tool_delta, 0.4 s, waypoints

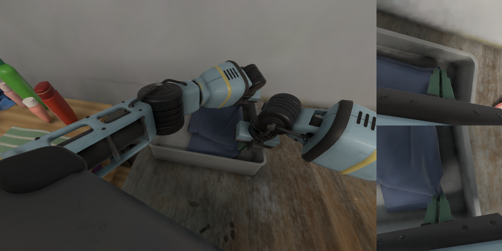R 188 428 278, -7 97 22, 98 11 -19, 5. L 234 430 514, 17 86 48, 98 -9 -19, 3. Base. Head 26 49. Camera 1257, 0 75 66, 100 0 0

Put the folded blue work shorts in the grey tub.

R496512518497500499495 L490510518500500500502 B500500500 E501500
